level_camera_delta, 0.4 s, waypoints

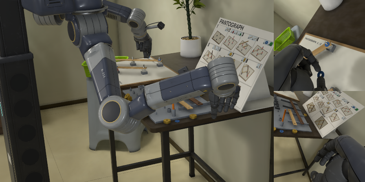R 198 500 1230, -8 95 30, 34 -26 90, 20, tips 15 30 124, 21 64 126, 4 64 125, -12 65 122, -28 67 109. L 16 548 2040, 0 100 1, -21 1 -98, 4, tips 18 -32 107, 19 -59 108, 6 -44 67, -10 -42 60, -22 -40 54. Base. Camera 629, -2 33 94, 100 6 0

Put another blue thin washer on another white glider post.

R500499500t500499500i500500500m500501500r500500500l500500500 L449501587500498500496t500497498i501504498m500500500r500500500l500500500
